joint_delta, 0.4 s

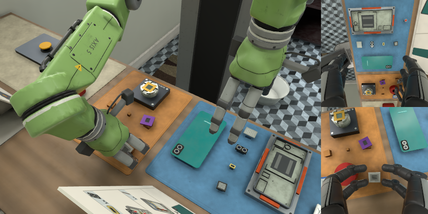R joints -10 37 12 40 135 148 65, 516 -57 23, -45 16 -88, 37 93 -2, 29, tips 18 -23 131, 18 23 130, -18 23 131, -18 -22 131. L joints -8 -33 84 66 110 160 -78, 429 151 143, 0 0 -100, 97 -26 0, 126, tips 18 74 147, 18 -74 147, -18 -74 147, -18 74 147. Torso joints 723. Camera 791 128 497, -63 -25 -74, -38 93 1

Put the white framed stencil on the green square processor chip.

R499497496504505494505500t500501499i500500500m500500500r500500500
